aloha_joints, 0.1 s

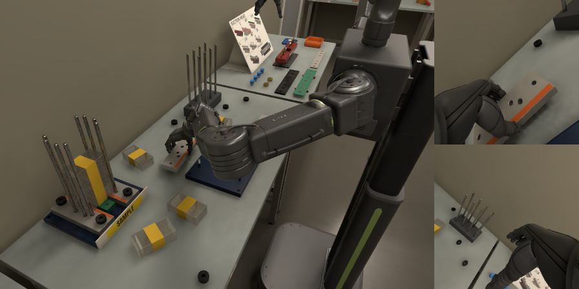R joints 7 122 18 117 109 -64 35, 435 -322 396, 0 0 -100, 100 0 0, 81, tips 13 -10 103, 18 89 104, 3 89 105, -11 90 102, -24 88 86. L joints 76 51 -96 106 40 -60 72, 552 200 44, 0 0 -100, -100 -1 0, 45, tips 13 -12 105, 17 -70 105, 3 -70 106, -10 -70 103, -23 -67 91. Torso joints 757. Base. Camera 103 882 691, 33 -72 -61, -91 -42 1
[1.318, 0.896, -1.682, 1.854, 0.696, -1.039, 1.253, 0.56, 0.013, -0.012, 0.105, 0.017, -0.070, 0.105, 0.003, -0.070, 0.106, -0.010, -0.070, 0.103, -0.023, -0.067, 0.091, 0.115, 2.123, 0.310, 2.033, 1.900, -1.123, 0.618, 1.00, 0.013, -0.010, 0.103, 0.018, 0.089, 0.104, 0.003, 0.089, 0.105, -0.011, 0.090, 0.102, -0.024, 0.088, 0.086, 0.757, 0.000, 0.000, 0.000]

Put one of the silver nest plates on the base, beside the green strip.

[1.378, 0.921, -1.679, 1.887, 0.768, -1.046, 1.187, 0.38, 0.014, -0.049, 0.093, 0.017, -0.048, 0.101, 0.003, -0.056, 0.102, -0.010, -0.065, 0.102, -0.023, -0.067, 0.091, 0.117, 2.125, 0.314, 2.029, 1.905, -1.127, 0.614, 1.00, 0.013, -0.010, 0.103, 0.018, 0.089, 0.104, 0.003, 0.089, 0.105, -0.011, 0.090, 0.102, -0.024, 0.088, 0.086, 0.755, 0.000, 0.000, 0.000]
